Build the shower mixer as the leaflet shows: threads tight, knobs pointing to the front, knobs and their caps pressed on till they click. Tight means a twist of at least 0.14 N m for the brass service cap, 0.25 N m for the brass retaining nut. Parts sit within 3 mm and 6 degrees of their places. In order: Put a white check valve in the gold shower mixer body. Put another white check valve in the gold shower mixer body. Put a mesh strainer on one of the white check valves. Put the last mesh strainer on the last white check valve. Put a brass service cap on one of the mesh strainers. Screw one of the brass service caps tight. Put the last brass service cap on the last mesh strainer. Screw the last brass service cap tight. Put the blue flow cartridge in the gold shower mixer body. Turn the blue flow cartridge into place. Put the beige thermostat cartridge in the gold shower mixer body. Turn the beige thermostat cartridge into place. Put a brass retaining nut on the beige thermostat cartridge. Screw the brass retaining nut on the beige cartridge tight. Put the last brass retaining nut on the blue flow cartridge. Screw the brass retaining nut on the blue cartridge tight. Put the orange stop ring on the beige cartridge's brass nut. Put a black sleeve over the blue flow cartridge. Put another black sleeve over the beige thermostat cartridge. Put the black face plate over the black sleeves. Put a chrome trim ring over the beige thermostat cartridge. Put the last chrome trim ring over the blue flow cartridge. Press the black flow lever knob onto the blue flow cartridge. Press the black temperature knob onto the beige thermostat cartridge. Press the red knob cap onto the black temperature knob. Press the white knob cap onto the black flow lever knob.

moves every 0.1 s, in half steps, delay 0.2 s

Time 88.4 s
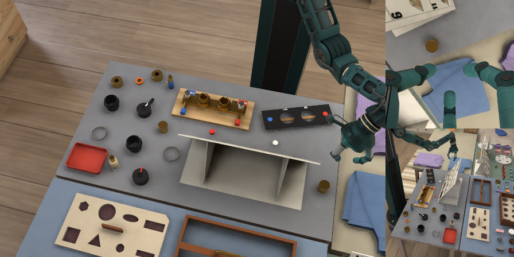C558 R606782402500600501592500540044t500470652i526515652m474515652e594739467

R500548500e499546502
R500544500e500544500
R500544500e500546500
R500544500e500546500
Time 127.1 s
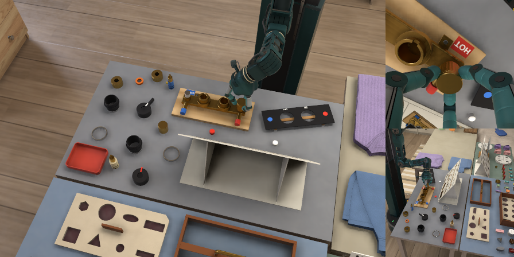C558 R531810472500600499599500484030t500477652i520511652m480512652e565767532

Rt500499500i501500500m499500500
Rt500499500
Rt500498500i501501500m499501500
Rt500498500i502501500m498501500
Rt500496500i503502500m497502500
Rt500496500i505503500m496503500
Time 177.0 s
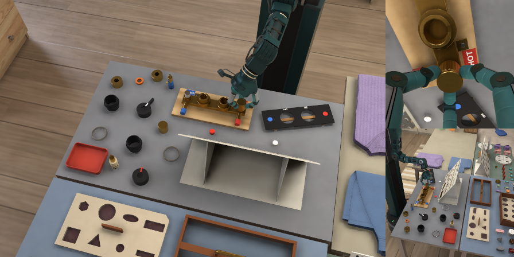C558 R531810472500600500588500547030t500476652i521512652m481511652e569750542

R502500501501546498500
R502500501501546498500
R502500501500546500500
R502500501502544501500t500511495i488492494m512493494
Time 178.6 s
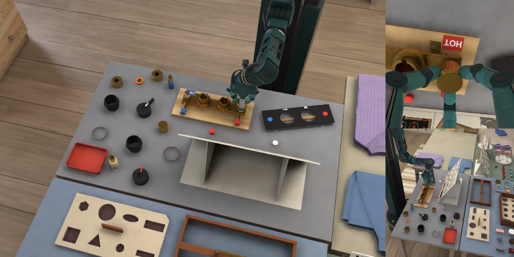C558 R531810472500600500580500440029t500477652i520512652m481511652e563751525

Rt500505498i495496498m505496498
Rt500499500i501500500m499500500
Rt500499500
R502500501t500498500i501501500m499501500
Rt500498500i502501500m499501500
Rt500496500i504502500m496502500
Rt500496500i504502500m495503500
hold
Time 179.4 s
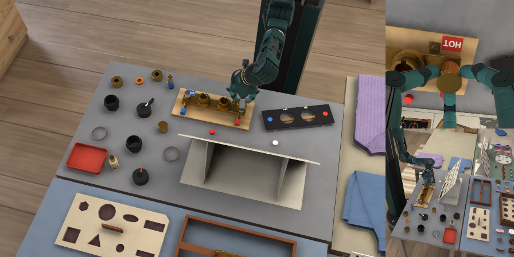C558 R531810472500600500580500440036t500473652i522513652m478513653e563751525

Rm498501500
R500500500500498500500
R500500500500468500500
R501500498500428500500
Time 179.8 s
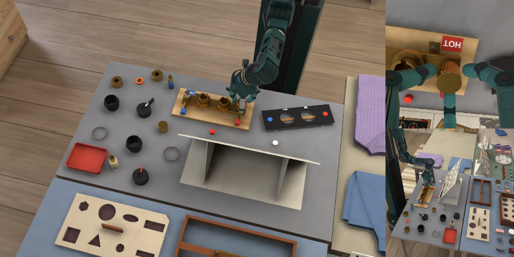C558 R531810472500600500580500440044t500470652i526515652m474515653e563751525

R502500501500402500500
R499498502500396500500
R499500502498396499500
R499500502497398501500
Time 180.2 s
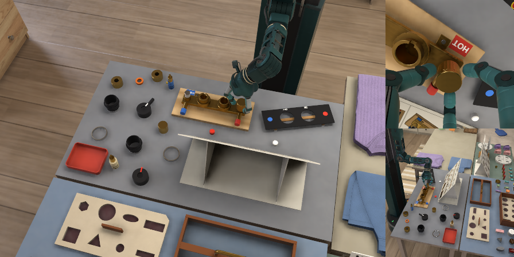C558 R531810472500600501599500488044t500470652i526515652m474515653e565751531

R501500503497400501500
R500500500498404499500
R498500499497430501500
R498500499497466501500
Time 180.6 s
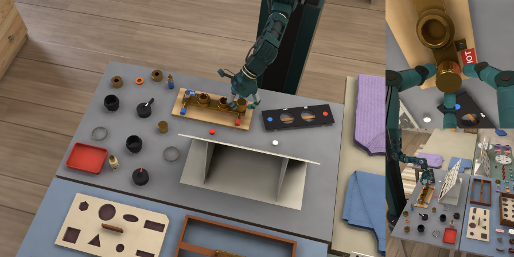C558 R531810472500600501582499557044t500470652i526515652m474515653e570750542

hold
Rt500501500m501499500
Rt500505500i496498500m505497500
hold
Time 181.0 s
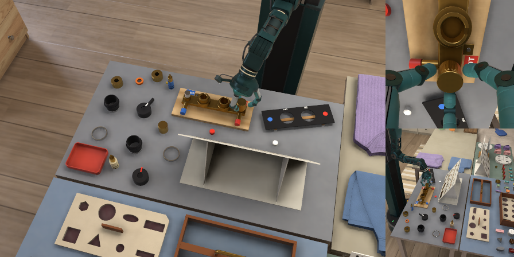C558 R531810472500600500566500575044t500470652i526515652m474515653e572749544

Rt500505500i496498500m505497500
Rt500505500i496498500m505497500
Rt500502500i496497500m505497500
Ri499500500m501499500
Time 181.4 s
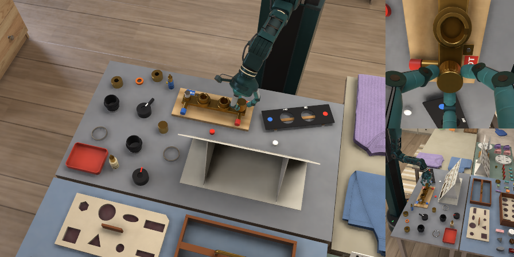C558 R531810472500600500567500575034t500475653i523513653m479512653e572749544

R500500500500512500500t500506498i493496497m507496497
R500500500500528500500t500511495i487492493m513492493
R500500500500542500500t500515493i483490491m517490490
R500500500500546500500t500514494
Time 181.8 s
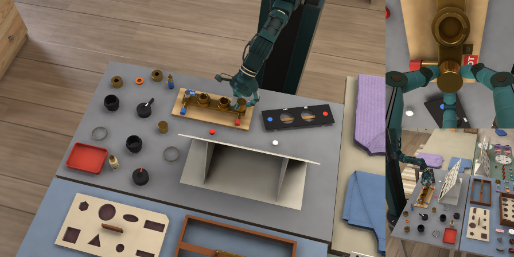C558 R531810472500600500571500571032t500476653i522512653m480511653e572749544

R500498500500546500500
R502498501502546501500m516491492
R502498501502546501500
R502498501500546500500
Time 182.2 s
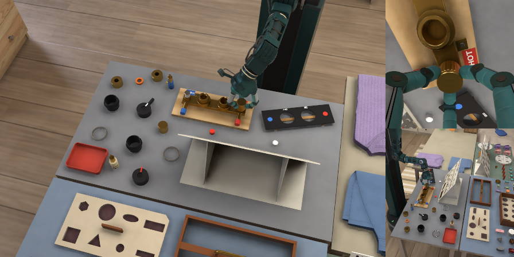C558 R531810472500600500590500545030t500477652i521512652m481511652e570750542

R502498501500546500500
R502500501500546500500
R502500501500544500500
R502498501501544498500
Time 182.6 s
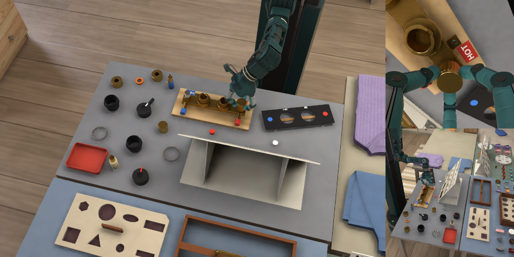C558 R531811472500600500599500513030t500476652i521512652m481511652e567750538

R502498501501546498500
R502498501503546499500
R504498502502546501500
R504498502500546500500
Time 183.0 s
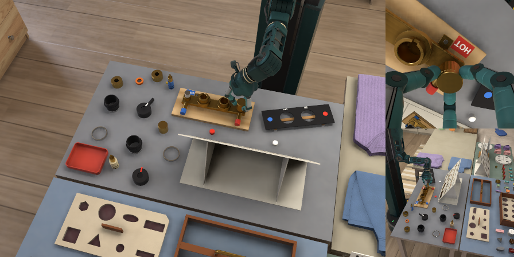C558 R531811472500600500598500480030t500476652i521512652m481511652e566751533

R502498501500544500500
R502498501501544498500
R502498501501534498500
hold
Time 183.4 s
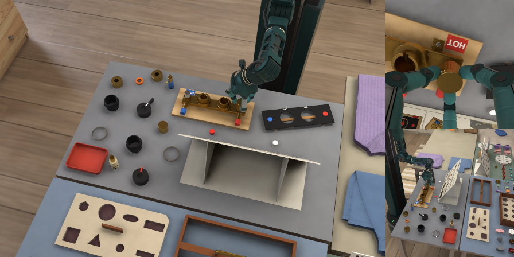C558 R531811472499600500586501450030t500476652i520512652m481511652e564751527

hold
R504498502500500500500t500513495i486491493m515491492
Rt500506498i493496497m507495497
Rt500499500i500500501m500500501
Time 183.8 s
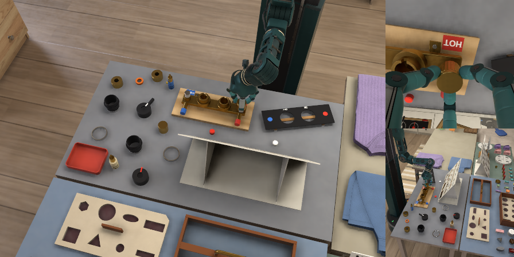C558 R531811472500600500580500440030t500476652i520512652m481511652e563751525

Ri501501500m499500500
Rt500499500i501501500m499501500
Rt500499499i502501499m499501499
Rt500497499i503502499m498501499
Rt500495499i504502500m495503499
Rt500496500
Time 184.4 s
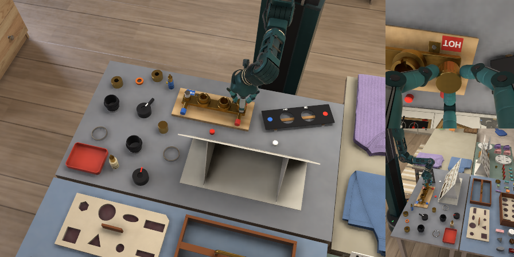C558 R531810472500600500580500440035t500474653i522513652m478513653e563751525

Rt500498501
Rm499501500
R500500500500474500500
R500500500500434500500
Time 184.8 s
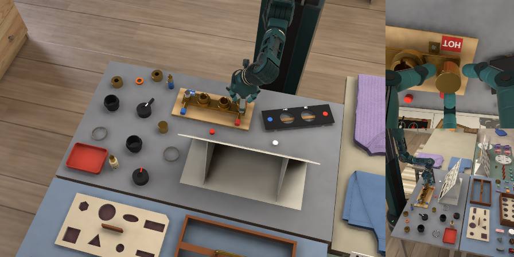C558 R531810472500600500580500440044t500469652i525515652m474515652e563751525

R500500500500406500500
R500498500500398500500
R500498500500396500500
R500500500498396499500
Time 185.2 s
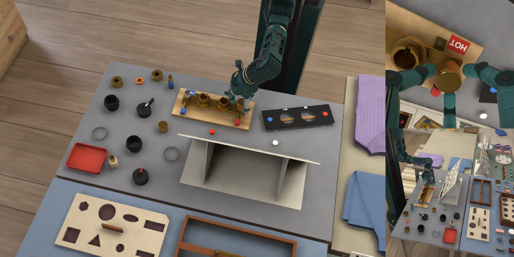C558 R531810472500600501597500475044t500469653i526515652m474515652e565751531

R500500500498400499500
R500500500498404499500
R500500500497422501500
R498500499497458501500
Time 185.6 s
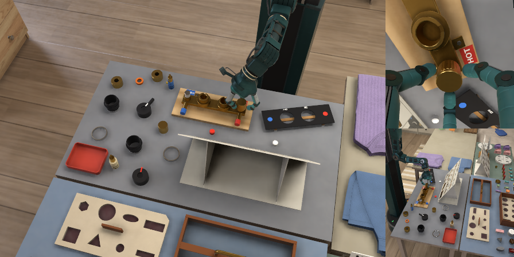C558 R531810472501600501588499547044t500469653i526515652m474515652e569750541

hold
hold
Rt500506499i497498500m504498500
R499500502
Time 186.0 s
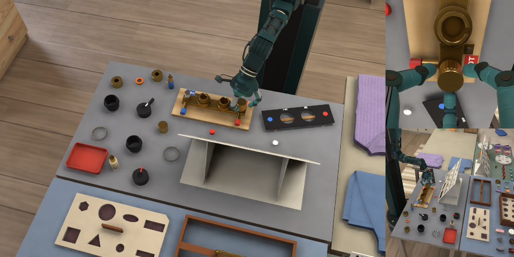C558 R531810472500600500566500575044t500469653i526515652m474515652e572749544

Ri497498500
Rt500504500i496498500m504498500
Rt500499500i501500500m504498500
Rm504498500
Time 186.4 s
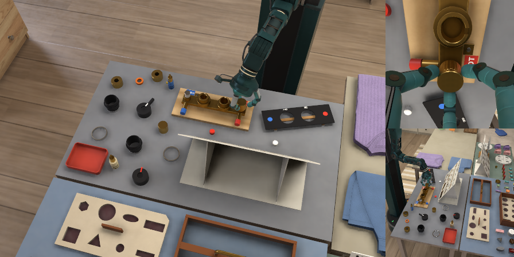C558 R531810472500600500567500575036t500474652i523514652m477513652e572749544

R500500500500508500500m504498500
R500500500500526500500t500502499i497498499m502499499
R500500500500540500500t500506498i492496497m506496497
R500500500500544500500t500507498i492495497m507496496
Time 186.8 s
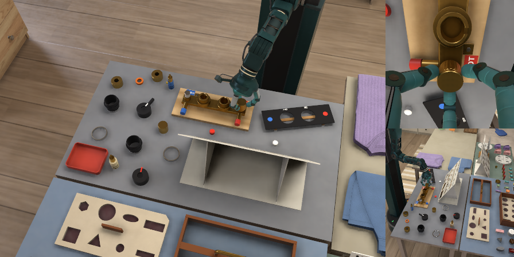C558 R531810472500600500568500573035t500474652i524514652m480512653e572749544

R500500500500546500500t500507498m507496497
R500500500502546501500t500508498i491495497m508495496
R500500500502546501500t500509497i490494496m510494495
R500500500500546500500
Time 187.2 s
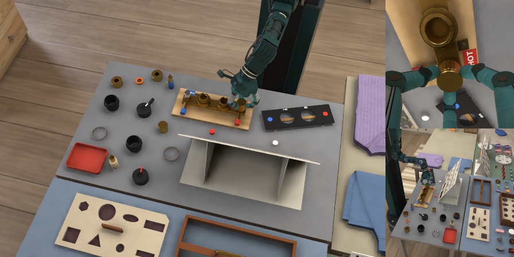C558 R531810472500600500587500550031t500475652i522512652m481511652e570750542

R499500502500546500500
R499498502500546500500
R501498503500546500500
R501498503502544501500
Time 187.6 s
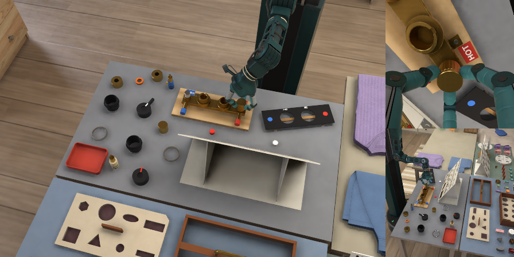C558 R531810472500600500598500519031t500475652i521512652m481511651e567750538

R501498503503544499500m509494496
R502498501501546498500t500510496i489494495m511493495
R501498503500546500500t500509497i490495496m509494496
R501498503500546500500t500510496i489494495m511493495
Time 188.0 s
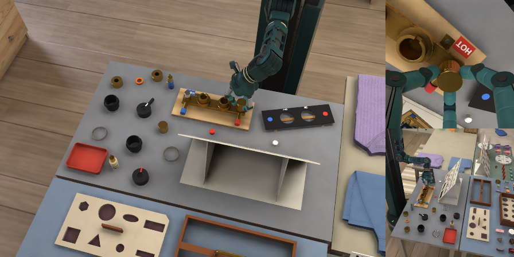C558 R531810472500600500599500486031t500475652i521512652m481511652e566751533

R501498503500544500500t500512495i487493494m513492493
R502498501501544498500t500513494i486492493m515491492
R502498501501538498500t500513495
hold
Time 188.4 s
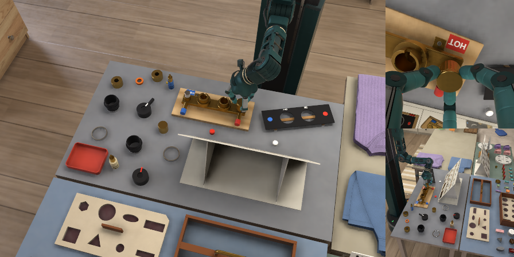C558 R531810472499600500589500455030t500476652i521512651m481511652e564751528

R502498501500506500500m514491493
hold
hold
Rt500507498i492496497m508495497
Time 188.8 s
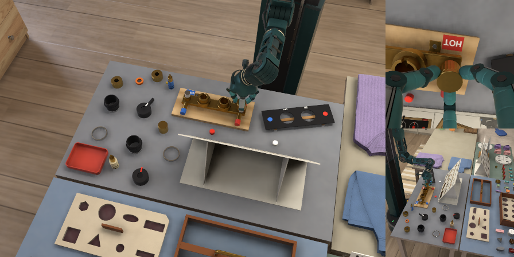C558 R531810472500600500580500440030t500476652i521512651m481511652e563751525

Rt500501500i499500500m501499500
Rt500499500i501500500m499500500
Rt500499500i501501500m499501500
Rt500498499i502501499m499501499
Rt500498499i502501499m498501499
R500500500t500497499i502501500m498501499
Rt500498500m498501500
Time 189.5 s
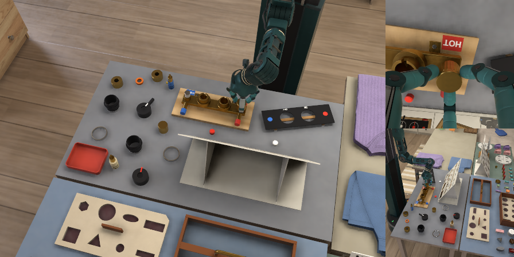C558 R531810472500600500580500440035t500473652i522513651m478513652e563751525

R500500500500492500500i501501501m497502501
R500500500500478500500t500499501i502501501
R502502501500456500500
R502502501500432500500
R502500501500414500500i501501500m499501500
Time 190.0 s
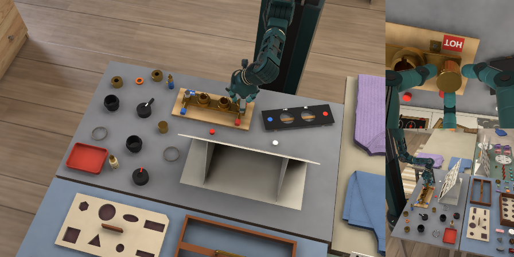C558 R531810472500600500584500446041t500471652i524514652m475514652e564751526

R500500500500408500500
R500500500500406500500
R499500502498406499500
R501500503498408499500
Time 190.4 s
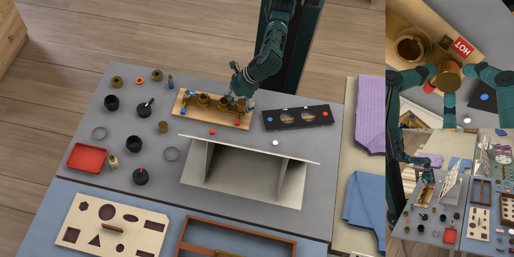C558 R531810472500600501600500499043t500470653i526515652m474515653e566751535

R501500503498408499500
R500500500497424501500
R498500499497458501500
hold
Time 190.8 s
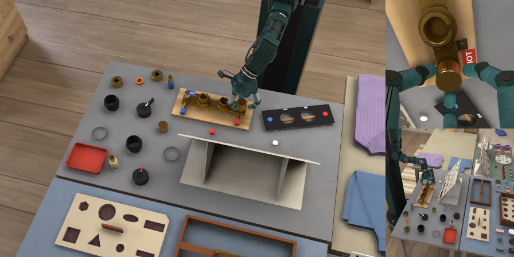C558 R532811472501600501579499561044t500470653i526515652m474515653e571750543

hold
Rt500505500i496498500m504497500
hold
Rt500505500
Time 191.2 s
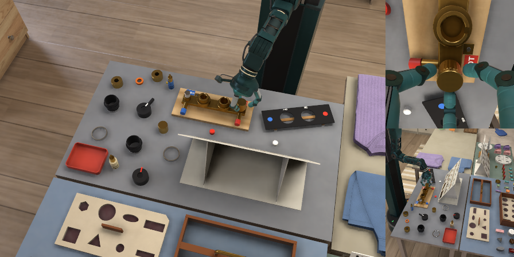C558 R531811472500600500566500575044t500470653i526515652m474515653e572749544

Rt500505500i496498500m505497500
Rt500500499i496498500
Rt500500499i501500500m504497500
R500500500500508500500m505497500
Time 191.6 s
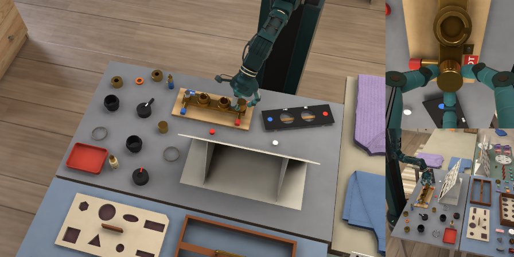C558 R531810472500600500566500575035t500475653i523513652m478513653e572749544

R500500500500526500500t500505499i496498498m503498498
R500500500502540501500t500509497i490494496m508495495
R498500499502546501500t500508498i491495497m507496496
R497500501500546500500t500509497i491495497m508495496
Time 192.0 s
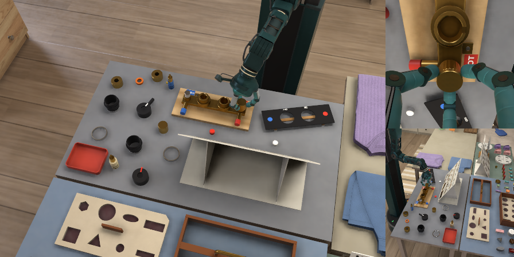C558 R531810472501600500572500569033t500474652i523513652m481511653e572749544

R499500502500546500500t500510497i489494496m510494496
R499500502500546500500t500510496i489493495m511493495
R502500501502544501500t500511496i488492495m513492494
R502500501502544501500t500510496i489493495m511493494
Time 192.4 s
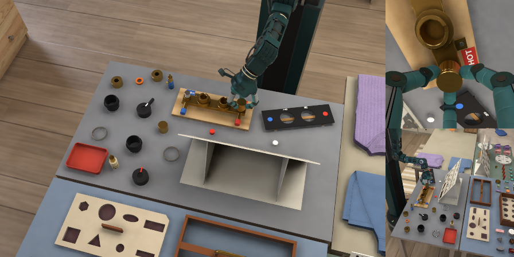C558 R531811472500600500591500542030t500475652i521512652m481511652e569750542

R501500503500546500500
R501500503500546500500m510493495
R501500503500546500500t500511496i489493495m511492494
R502500501501546498500t500512495i487492494m513491493
